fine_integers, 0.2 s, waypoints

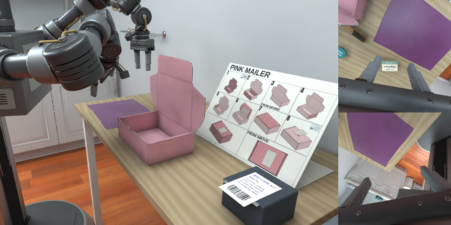R 386 -92 193, -20 62 -76, -51 -72 -46, 110. L 551 65 222, 0 0 -100, -57 82 0, 60. Base. Camera 473 -1099 425, 15 93 -34, 99 -16 0
38633,-9238,19257,-24181,5873,4815,11000,55071,6526,22241,-9410,29970,-74,5953,0,0,0

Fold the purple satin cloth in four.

36726,-7581,19218,-26100,3075,3727,11000,55096,6530,22247,-9344,29948,-38,5953,18,-1,-3
